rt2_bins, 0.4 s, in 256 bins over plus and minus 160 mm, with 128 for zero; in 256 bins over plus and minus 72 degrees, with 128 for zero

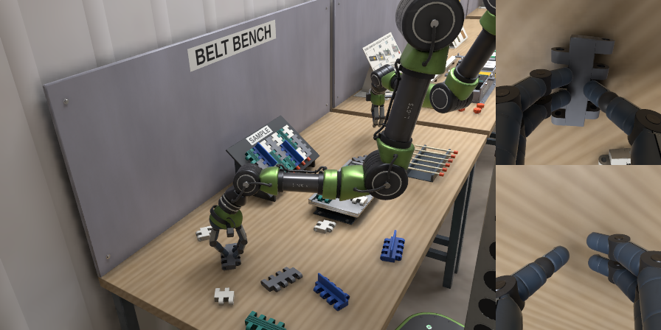R 625 -426 891, 0 -1 -100, -76 65 0, 16, tips 0 -17 145, 12 16 146, -12 16 146. L 439 543 850, 0 0 -100, 58 82 0, 10, tips 0 13 146, 12 -14 146, -12 -14 146. Base. Camera -418 1143 1641, 70 -56 -45, -66 -75 -8

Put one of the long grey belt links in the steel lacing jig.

0 128 128 128 128 128 128 222 128 128 128 128 128 128 128 128 128 128 128 128 128 128 128 255 128 119 125 128 135 126 128 135 126 128 128 128
